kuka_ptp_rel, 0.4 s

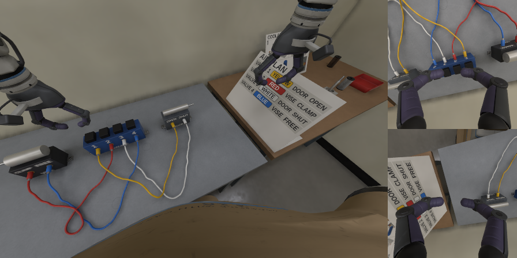R joints 147 30 -130 100 -76 44 58, 379 -298 330, 1 0 -100, 0 100 0, 30, tips 0 -24 130, 0 23 130. L joints 135 36 -125 107 -73 31 65, 380 298 255, 1 0 -100, 0 100 0, 30, tips 0 23 130, 0 -23 131. Torso joints 568. Base. Head -10 54. Camera 90 -13 567, 57 -10 -81, -18 -98 0

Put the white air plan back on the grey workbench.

R: PTP_REL {A1 1.36, A2 7.05, A3 -2.25, A4 0.70, A5 1.75, A6 -4.63, A7 -5.97}
L: PTP_REL {A1 0.00, A2 -0.04, A3 0.03, A4 0.01, A5 0.00, A6 0.01, A7 0.05}
SET_base({forward -0.1, left 0.0, turn_left -0.05})
